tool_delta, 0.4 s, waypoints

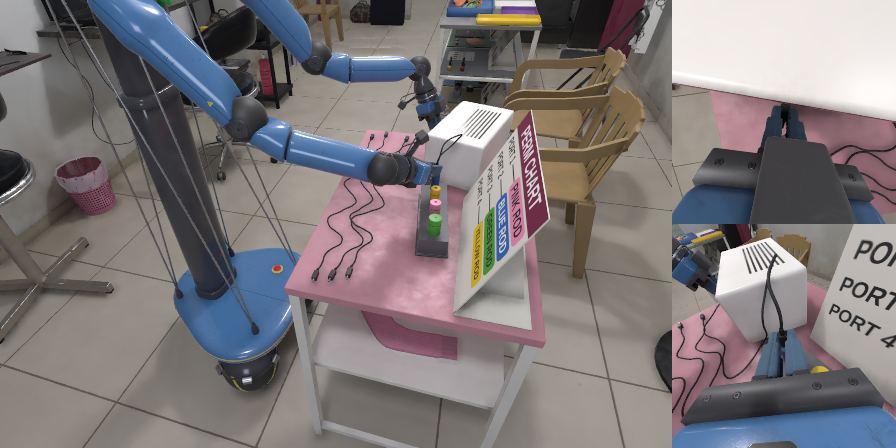R 232 578 914, 69 41 60, 66 -1 -75, 11. L 308 636 1210, 33 91 -24, -58 0 -82, 11. Base. Camera 1478, -3 64 77, 100 5 0

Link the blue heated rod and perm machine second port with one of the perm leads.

R492500504500498500489 L508500504500501500489 B500500500
